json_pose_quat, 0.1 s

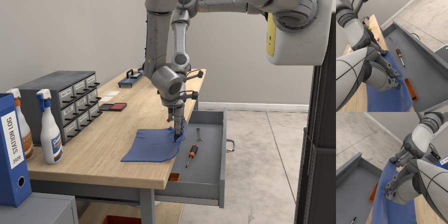R 468 95 257, 0 0 -100, 6 100 0, 0, tips 16 38 135, 27 50 134, 5 50 133, -11 46 60. L 454 217 257, 0 0 -100, -2 100 0, 0, tips 17 -39 135, 29 -52 135, 6 -54 136, -12 -46 60. Camera 282 1288 688, 18 -93 -32, -98 -18 -3
{"right": {"position": [0.468, 0.095, 0.257], "rotation": [0.001, 0.029, 1.000, 0.000], "gripper": 0.000, "thumb": [0.016, 0.038, 0.135], "index": [0.027, 0.050, 0.134], "middle": [0.005, 0.050, 0.133], "ring": [-0.011, 0.046, 0.060]}, "left": {"position": [0.454, 0.217, 0.257], "rotation": [0.001, -0.010, 1.000, 0.000], "gripper": 0.000, "thumb": [0.017, -0.039, 0.135], "index": [0.029, -0.052, 0.135], "middle": [0.006, -0.054, 0.136], "ring": [-0.012, -0.046, 0.060]}}

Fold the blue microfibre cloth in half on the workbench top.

{"right": {"position": [0.444, 0.094, 0.232], "rotation": [0.001, 0.028, 1.000, 0.001], "thumb": [0.020, 0.071, 0.121], "index": [0.021, 0.038, 0.129], "middle": [0.006, 0.043, 0.128]}, "left": {"position": [0.432, 0.217, 0.231], "rotation": [0.000, -0.009, 1.000, -0.001], "thumb": [0.021, -0.073, 0.121], "index": [0.022, -0.039, 0.129], "middle": [0.005, -0.039, 0.128]}}
